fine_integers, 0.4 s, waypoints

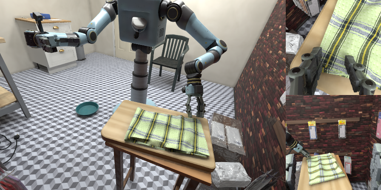R 654 20 1041, 0 100 9, 100 0 -1, 104. L 440 548 768, 49 34 -80, 60 -80 2, 37. Camera 996 544 1174, -75 -38 -54, -49 87 7
65377,2021,104122,-11498,-11405,-12459,10400,44016,54769,76806,-26738,-9027,-8994,3745

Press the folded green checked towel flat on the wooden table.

65377,2018,104117,-11498,-11403,-12459,10400,43983,55175,75847,-26429,-10956,-9280,3744
